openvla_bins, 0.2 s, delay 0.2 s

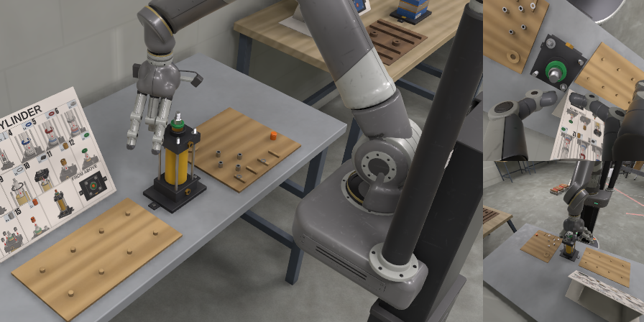R -206 -97 1515, -9 78 62, -19 60 -78, 19, tips 0 -23 158, 30 125 157, 0 20 160, -30 124 157. Base. Camera 1101, 10 -78 -62

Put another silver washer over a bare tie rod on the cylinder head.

137 110 119 123 165 158 33 128 128 128 128 128 128 128 128 128 128 128 128 128 128 128
